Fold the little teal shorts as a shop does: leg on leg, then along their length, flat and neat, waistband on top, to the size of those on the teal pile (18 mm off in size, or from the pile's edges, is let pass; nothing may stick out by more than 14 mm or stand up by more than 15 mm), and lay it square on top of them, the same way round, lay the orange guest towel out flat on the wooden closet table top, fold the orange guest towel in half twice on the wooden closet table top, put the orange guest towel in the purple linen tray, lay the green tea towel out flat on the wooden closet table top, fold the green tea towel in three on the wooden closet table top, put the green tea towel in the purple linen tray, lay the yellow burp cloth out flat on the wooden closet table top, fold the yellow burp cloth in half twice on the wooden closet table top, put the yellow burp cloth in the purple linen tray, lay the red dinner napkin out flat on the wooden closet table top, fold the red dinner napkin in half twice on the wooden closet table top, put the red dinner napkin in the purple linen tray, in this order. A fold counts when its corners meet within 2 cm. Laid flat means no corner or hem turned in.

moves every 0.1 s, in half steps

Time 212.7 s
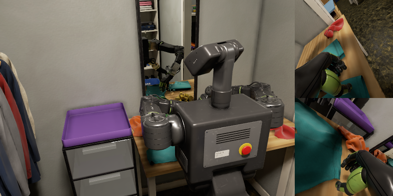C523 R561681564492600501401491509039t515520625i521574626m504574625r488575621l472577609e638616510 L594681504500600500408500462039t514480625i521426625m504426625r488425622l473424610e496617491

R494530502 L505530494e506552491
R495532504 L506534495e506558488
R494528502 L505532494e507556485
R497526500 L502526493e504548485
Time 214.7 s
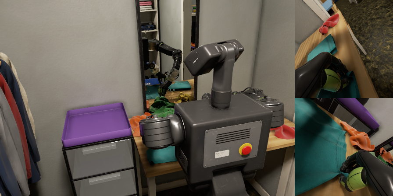C523 R557692565491600501401491509006t516540621i521560623m504563624r488563621l472564609e631623511 L592692502500600500408500462007t515463623i521441626m504441626r488442622l473440610e494642482

Rt500505499i500496500m500498500r500497500l500497500 Lt501502500i500502499m500501499r500505500l500505499
Rm500498500 Lt502489496i500508497m500505498r500505500l500505499
Rt501506498m500498500r500498500l500498500 Lt503477490i499514494m500508496r500505500l500505500
R498500497t501506498i500496499m500497500r500498500l500498500 Lt504469485i499518492m501510496
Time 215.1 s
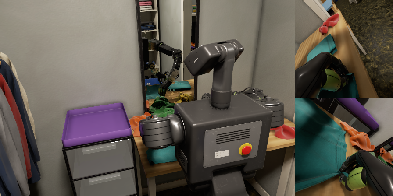C523 R557692565491600501401491509003t516542621i521558624m504562624r488560621l472562609e631623511 L592692502500600500408500462000t515458622i521444625m504444624r488447622l473446609e494642482

Ri500495499r500498500l500498500 Lt504473486
Rt501506499r500498500
R499500498m500498500l500498500
Rt501507498i499495499m500498500r500498500 L496502495t504474486i498518492m500509496r500501500
Rt501507497i499494498m500497499r500498500l500498500
Rt501508497r500498500l500498500
Ri500493498 Lt504473486l500501500
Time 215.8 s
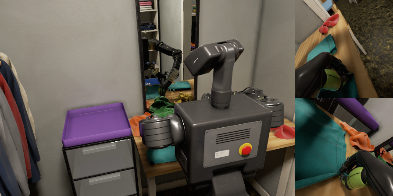C523 R556692565491600501401491509001t516542622i521557624m504559624r488556621l472558609e631623511 L592692502500600500408501461000t515457622i521444625m504445625r487449622l473447609e494642482

R499500498 L498498497
R499492498 L498484497
R496482498m500497500r500499500 L495466496i498519492
R493468498501500502500t501509497l500499500 L489442495500498500500
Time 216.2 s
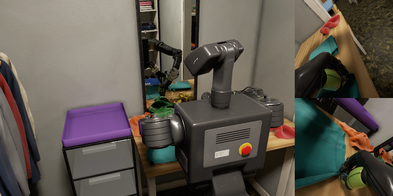C523 R556690565491600501401491509001t516542622i521557625m504558624r488555621l472557609e631622511 L591688502500600500408500461000t513457622i518443625m504445625r488449622l473448609e493640483

R489456495 L481428494i500520492r500501500
R486454495t501510497i499493498r500499500 L475424493
R482456493i499492498m501497499l500499500e496474505 L472426493
R478460494i499492497r500499500e492474506 L464430492500498500500m500509496
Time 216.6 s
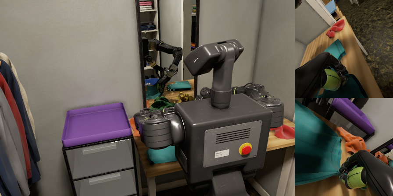C523 R553681564490600501401490509000t516542622i521557625m504558624r488554621l472556609e632617512 L586672501500600500408500460000t514457622i519443625m504445625r487449622l473448609e489633485

R475462493500500503500t501511496i500491497m500496499r500498500l500498500e490480507 L456436490r500501499l500501500
R477472492 L457450492t506472485i500520491
R481478494 L467462492
R489486495i499490497 L482480493m501509496
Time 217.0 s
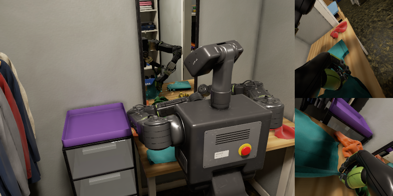C523 R549676564489599501401489509000t516542623i521557625m504557625r488552621l472554609e630614513 L578662499500600501409501460000t515454621i528449624m503445625r487450621l473449609e481628485

L493492498i492514494r500501500
Rm501496498
Rt501512495r500499500l500499500 Li494515493l500501500
Li499519491m502511494r500501500
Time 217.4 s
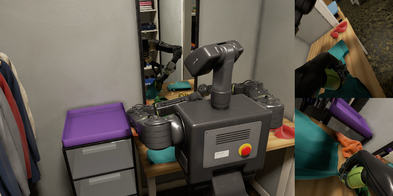C523 R549676563489599501401489509000t516542623i521557626m504557625r488552621l472554609e630614513 L578662500500600500408500460000t513453621i525447625m502444626r487451621l473449610e481627485

Lt507475487m503512494
Li494517492
Lt507477488
Li498519491m501514493r500501500
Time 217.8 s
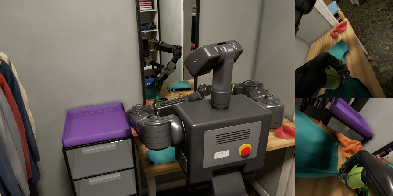C523 R549676563489599501401489509000t516542623i521557626m504557625r488551621l472553609e630614513 L578662500500600500408500460000t513451620i524447625m504442627r487451622l473450609e481627485

Lt506477487
Li495518492
hold
R496496498 L495496496l500501500
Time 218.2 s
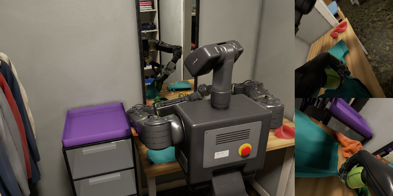C523 R549676563489599501401489509000t516542623i521557626m504557625r488551621l472553609e630614513 L578662500500600500408500460000t512451620i526449625m502442627r487452622l473450609e481627485

R489490495 L482486493500498500500r500501500
R480484493 L466472490m502514493
R469478491501500502500 L446460490e452472488
R460474490 L432456488
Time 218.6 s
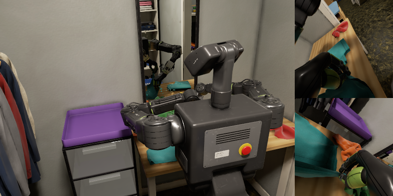C523 R544672562488599501401488509000t516542623i521557626m504557625r488551621l472553609e629612513 L569656498500600500409500459000t512450620i526449625m502443627r487452622l473451609e474624484

R456476490 L425462485500498500500m503514493
R456484490 L421472483
R456488490501500502500 L418478486
R453488490 L415486485
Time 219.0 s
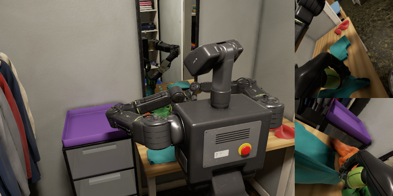C523 R534669561488599501401488509000t516542623i521557626m504557625r488551621l472553609e623611515 L552651495500600501409501458000t513450620i526449625m504443627r487452622l473451609e459621476

R452492488500500503500 L415492483498498501500
R453496487e464498504 L414498481
R455502486501500502500e461498504 L417506481
R455504489 L418512483500498500500
